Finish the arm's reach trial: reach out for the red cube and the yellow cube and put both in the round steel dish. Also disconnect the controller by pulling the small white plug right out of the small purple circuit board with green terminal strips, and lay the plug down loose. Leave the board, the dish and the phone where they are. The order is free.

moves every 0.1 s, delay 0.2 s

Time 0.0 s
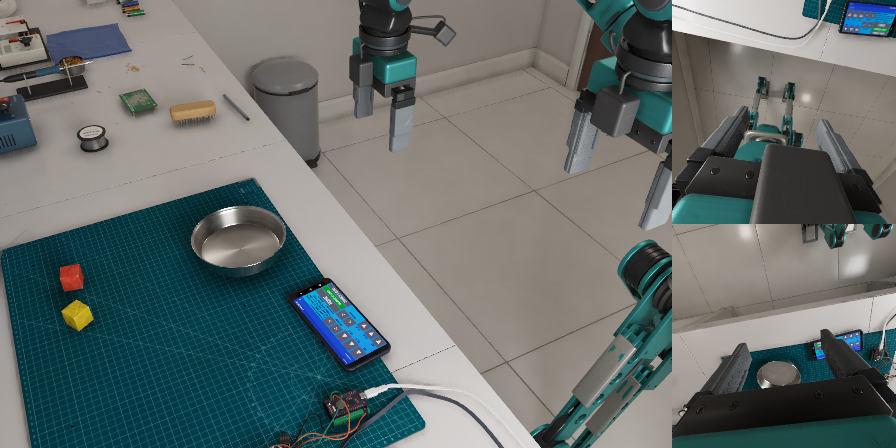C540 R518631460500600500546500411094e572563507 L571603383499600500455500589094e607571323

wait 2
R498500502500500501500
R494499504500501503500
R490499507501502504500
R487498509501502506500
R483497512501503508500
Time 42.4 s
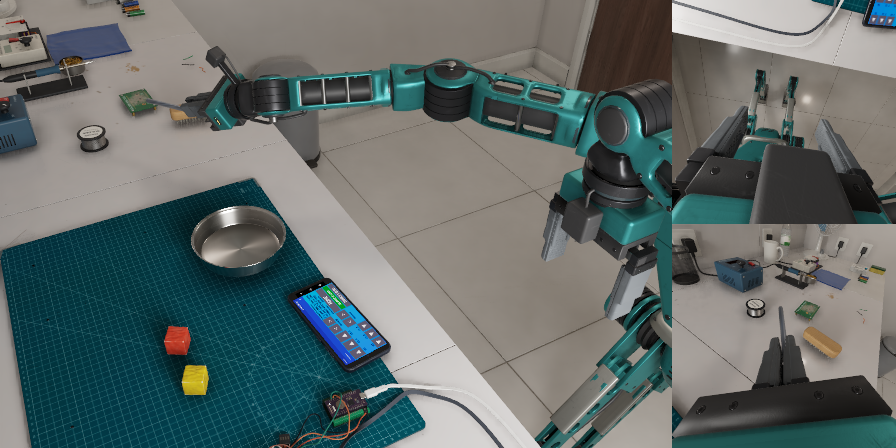C540 R433657527424538553546473585008e548633495 L571635383499600500455500589094e607604323

R519509536493515505500
R519510535494514506500
R520511534495513506500
R520512533496512506500
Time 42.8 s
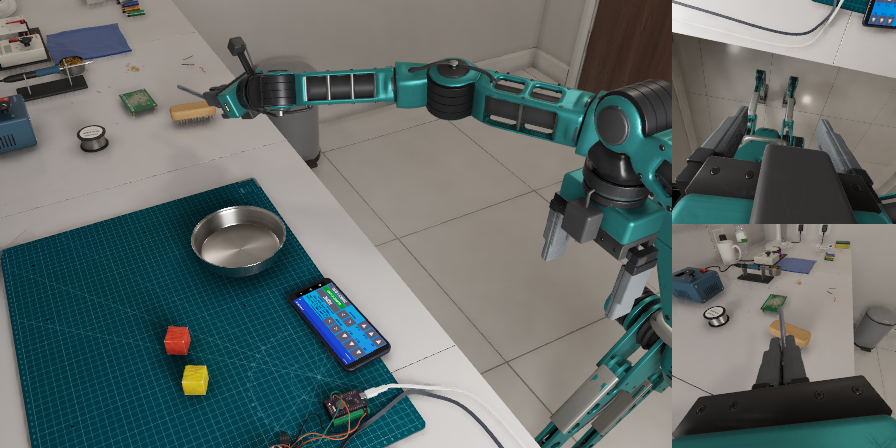C540 R441661543434539565566487574008e550635499 L571635383499600500455500589094e607604323

R518511528497511505500
R515509522498509504500
R512507516499506503500
R509506511499505502500
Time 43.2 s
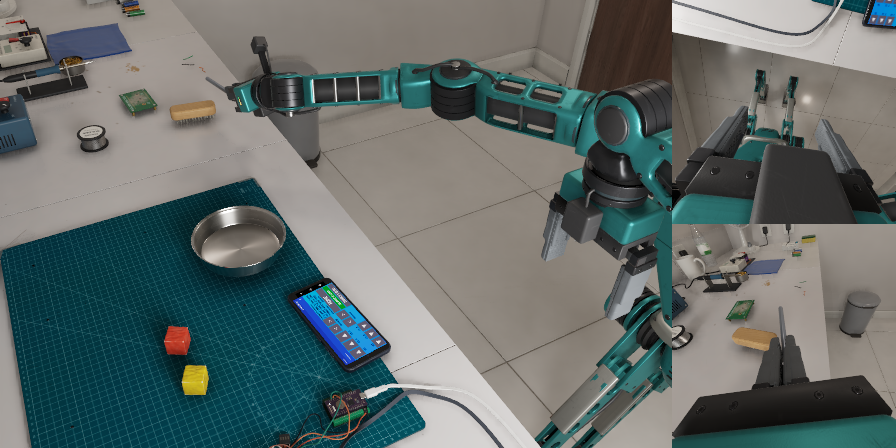C540 R449666556443537573578497563008e552637502 L571635383499600500455500589094e607604323

R504503505
R501500501
hold
hold
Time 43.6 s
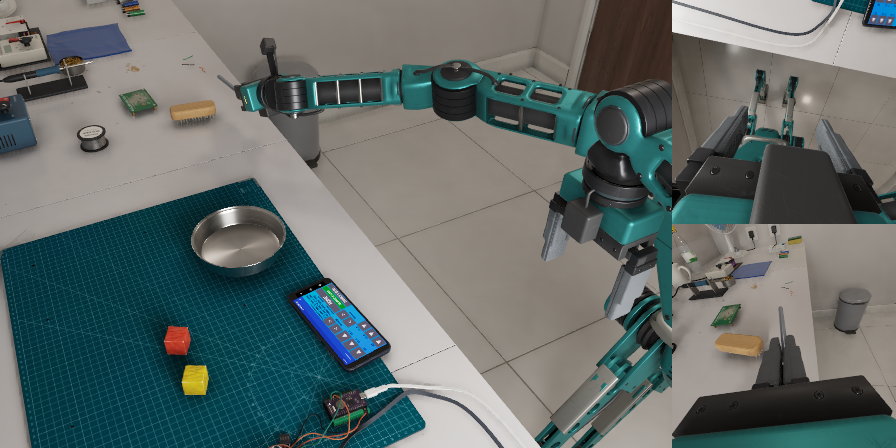C540 R452667559445537575581498559008e553638503 L571635383499600500455500589094e607604323

hold
R499502499
R500505499
R500506500
R500506501
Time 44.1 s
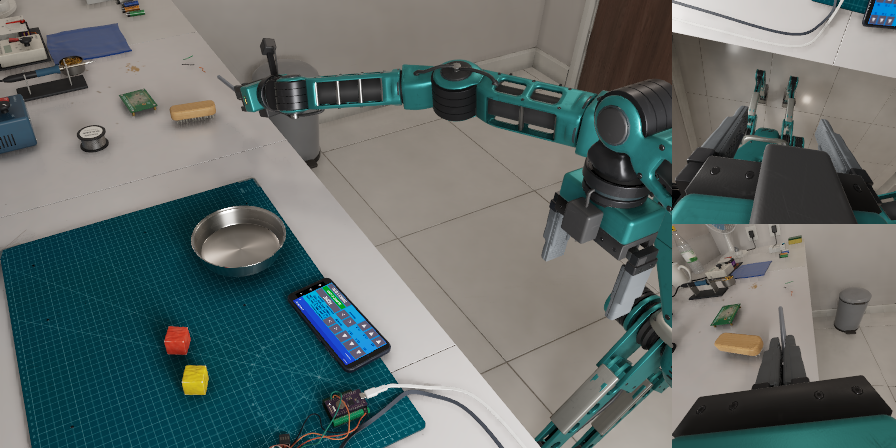C540 R451668559445537575580499559008e553638503 L571635383499600500455500589094e607604323

R500506499
R500506500
R501506501
R500506500
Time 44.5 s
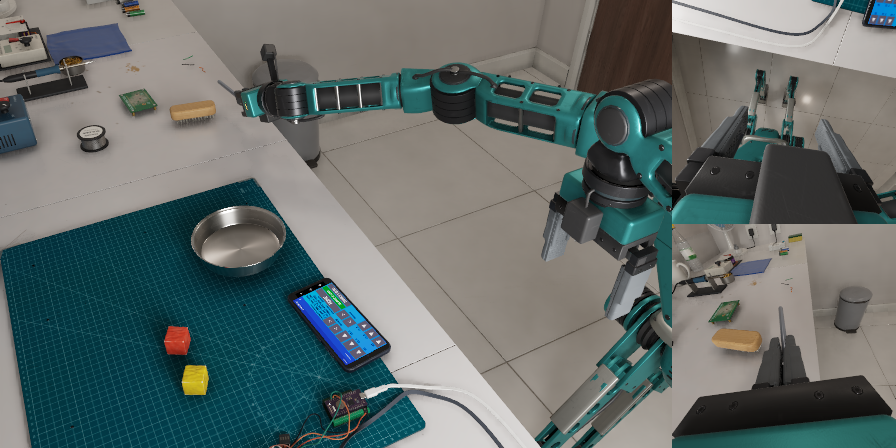C540 R451671559445537575580498559008e553639502 L571635383499600500455500589094e607604323

R500506500
R500506500
R500506500
R500505500
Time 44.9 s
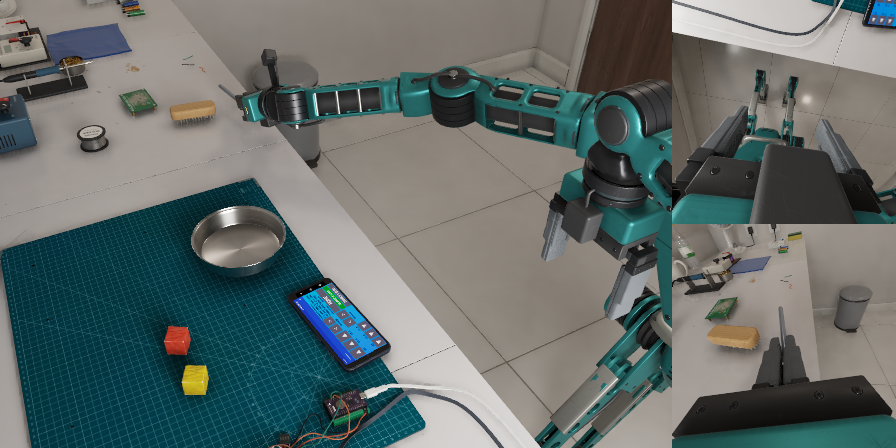C540 R452674559445537575580498559008e552641502 L571635383499600500455500589094e607604323

R500505500
R500505500
R499505500
R500506500
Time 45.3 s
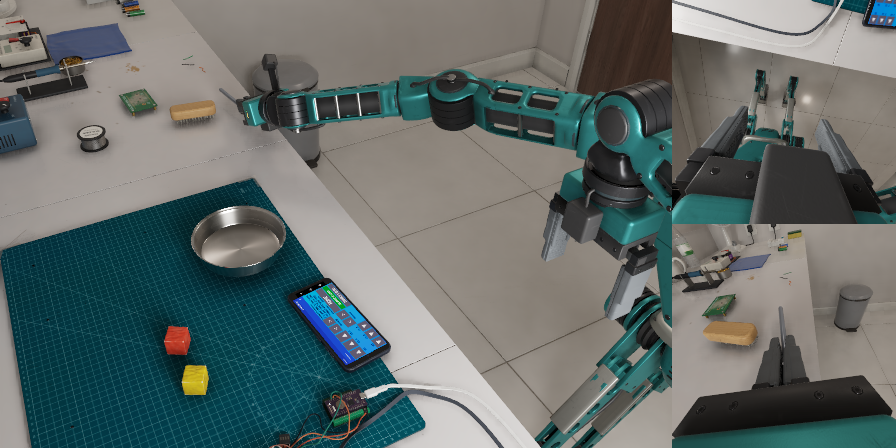C540 R452676559445537575580498559008e552642501 L571635383499600500455500589094e607604323

R500506500
R500504501
R500503500
R500503499
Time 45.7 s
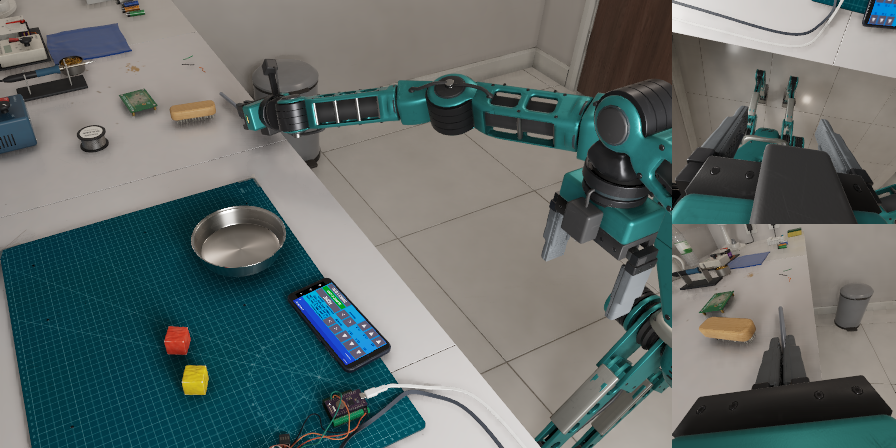C540 R451678559445537575581498559008e551643500 L571635383499600500455500589094e607604323

R500502500
hold
hold
R500501500
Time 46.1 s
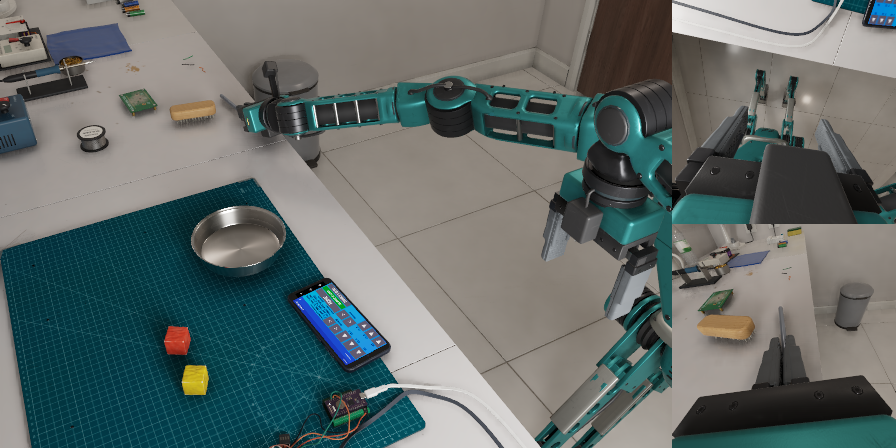C540 R451679559445537575580498559008e551644499 L571635383499600500455500589094e607604323

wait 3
R500501500
hold
R500501500
R500501500
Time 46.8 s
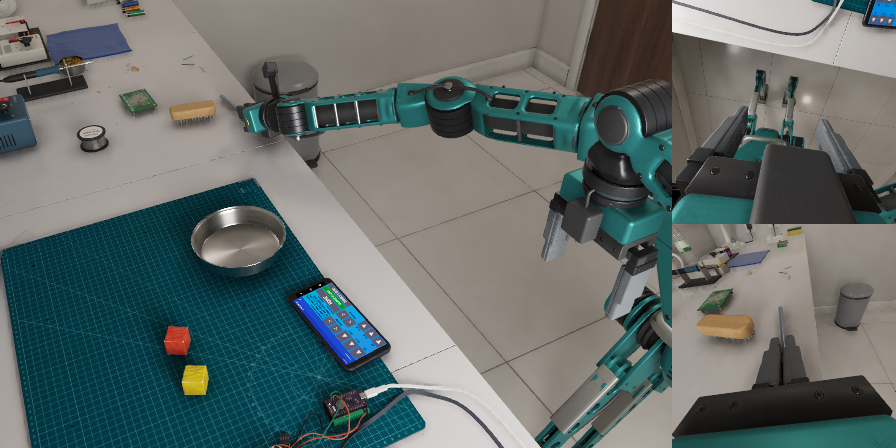C540 R451680559445537575580498559008e551644499 L571635383499600500455500589094e607604323

hold
hold
R500502500
hold
R500500500
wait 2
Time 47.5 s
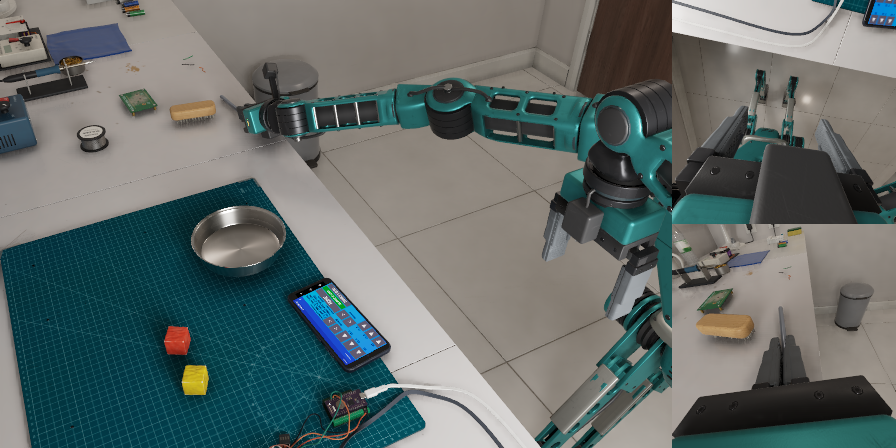C540 R451680559445537575580498559008e551644499 L571635383499600500455500589094e607604323

hold
hold
hold
R500500500500500500514
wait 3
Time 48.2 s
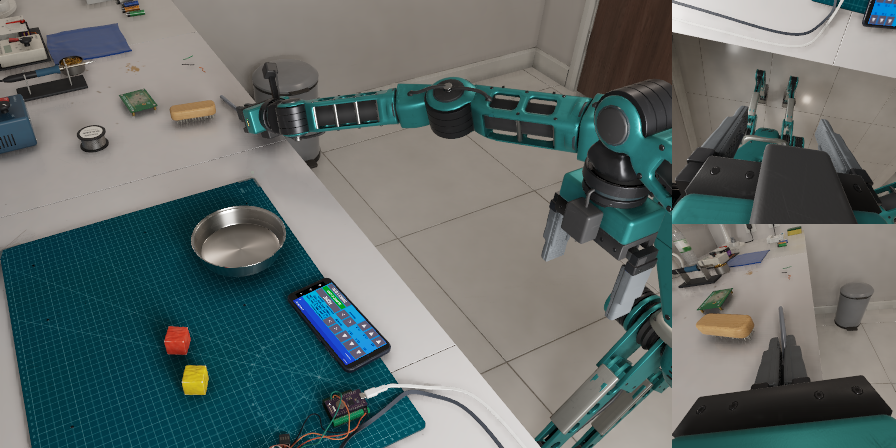C540 R451680559445537575580498559018e551644499 L571635383499600500455500589094e607604323

hold
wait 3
R501494499500500500528
R501487497
R500480494499499500500
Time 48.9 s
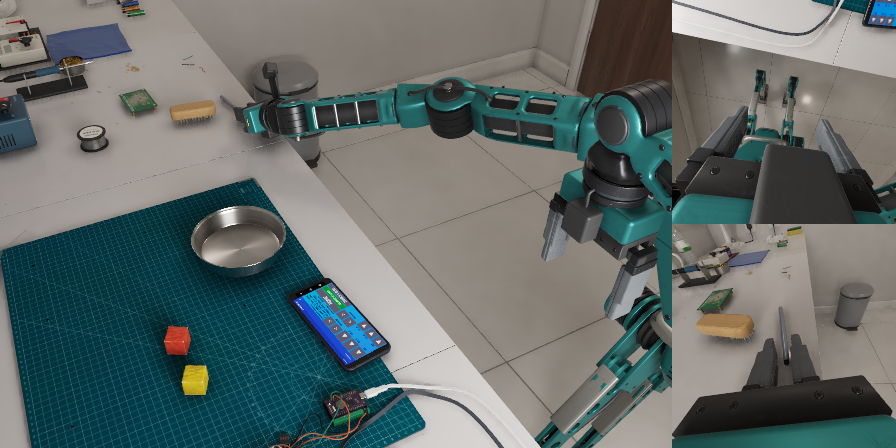C540 R452679559445537575580498559022e552643500 L571635383499600500455500589094e607604323

R499475490499498500500
R496471481498495499500
R492471471497492497500
R491478464496491497500
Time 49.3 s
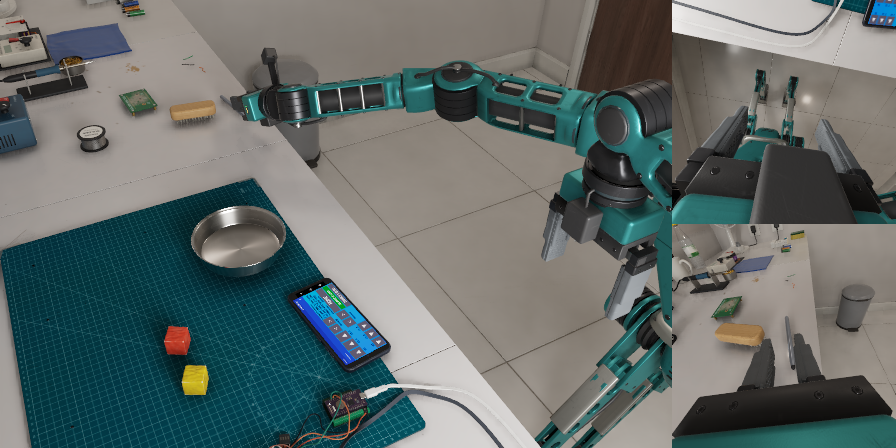C540 R451668554443539572578499563038e555637506 L571635383499600500455500589094e607604323

R491486460496491497500
R491490457496490497500
R491492456497491497500
R491494457497491497500
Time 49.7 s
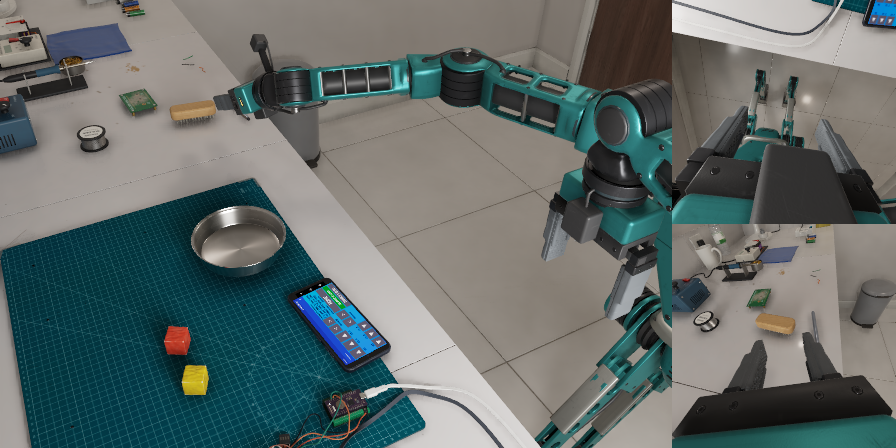C540 R447660536435546561568499573050e556634508 L571635383499600500455500589094e607604323

R491495456497491496500
R492495457497492496500
R493496456498492497500
R494498456498492497500
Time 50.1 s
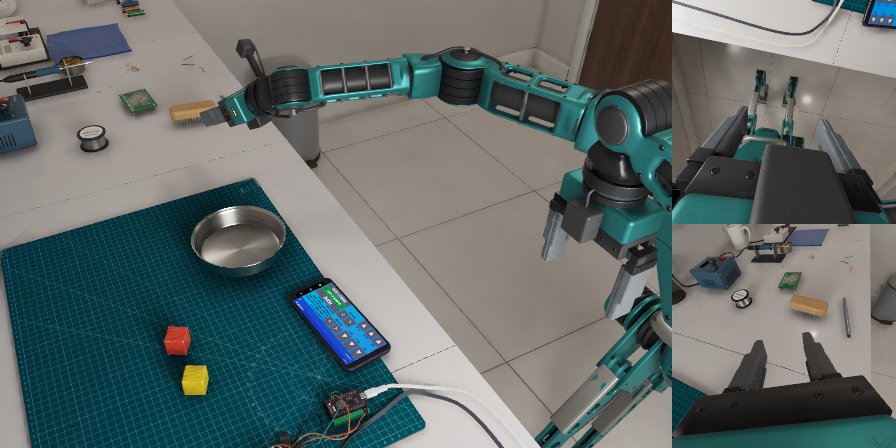C540 R444658516430552550558499582050e554632504 L571635383499600500455500589094e607604323

R495498455498492497500e492493488
R495499455498493497500
R495499455498493497500
R495500454498492497500
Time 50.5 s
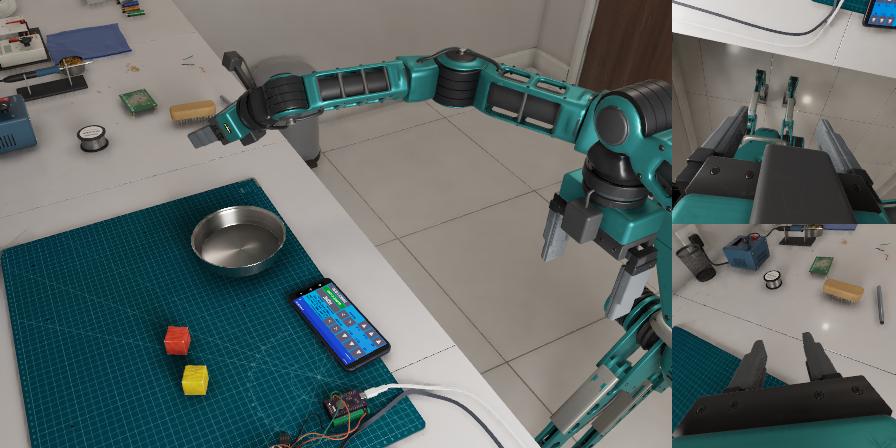C540 R441657496428557540548499588050e551630499 L571635383499600500455500589094e607604324

R495500454499492498500
R497501454499493498500
R498501455499493497500
R498501454499493497500
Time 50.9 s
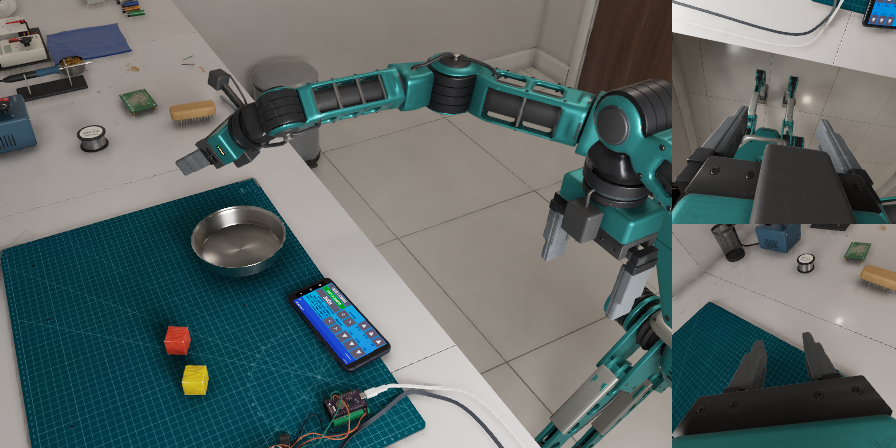C540 R440657476426560530537499593050e547629491 L571635383499600500455500589094e607604324

R497502455499493498500
R498502455499493498500
R499502455499493498500
R500501455499494498500
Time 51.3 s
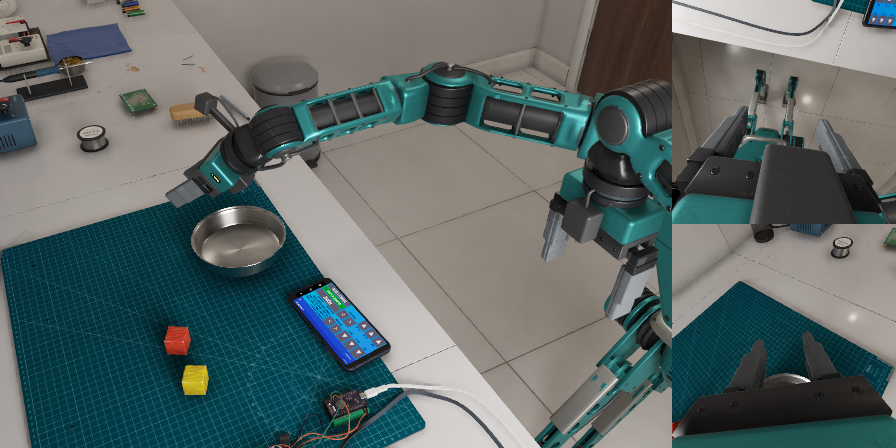C540 R439658455426563521527499596050e543629481 L571635383499600500455500589094e607604324

R501502456499494498500
R501503455500493498500
R501504455500494498500
R501504454500494498500
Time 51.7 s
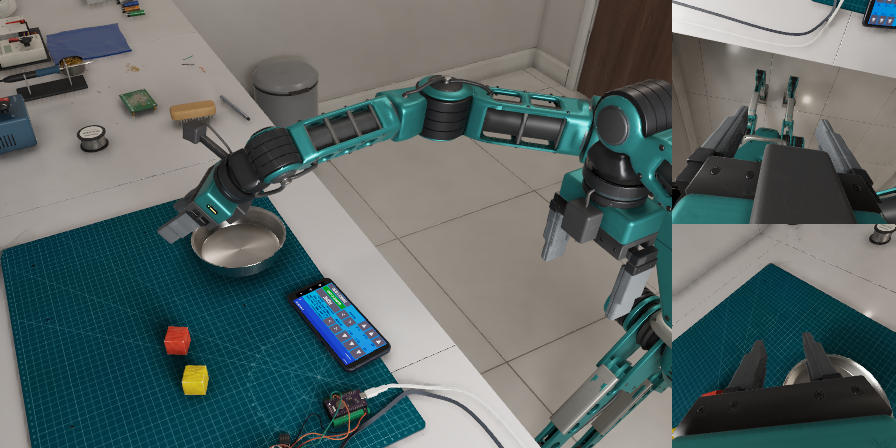C540 R439659435426566513517499599050e541629469 L571635383499600500455500589094e607604324

R502505454500494498500
R504509456499495499500
R505513459499495499500
R504516467500496499500
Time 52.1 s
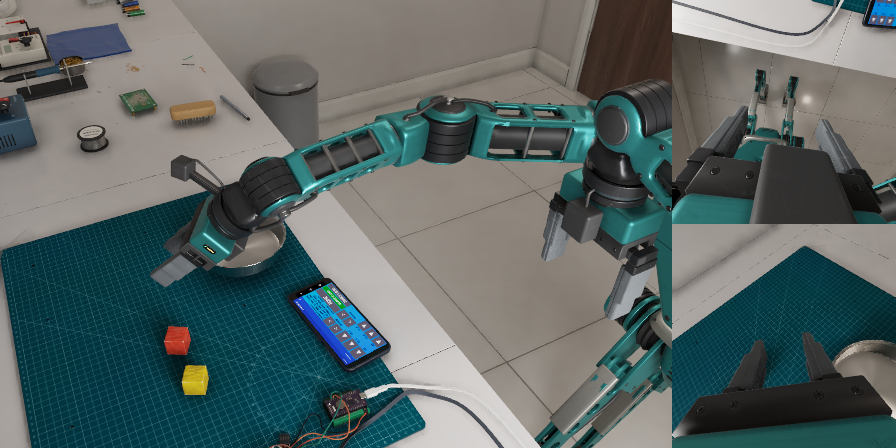C540 R441661415427568506508500600050e540630454 L571635383499600500455500589094e607604324

R504516474500497499500
R503514482
R502509487500499500500
R502505493
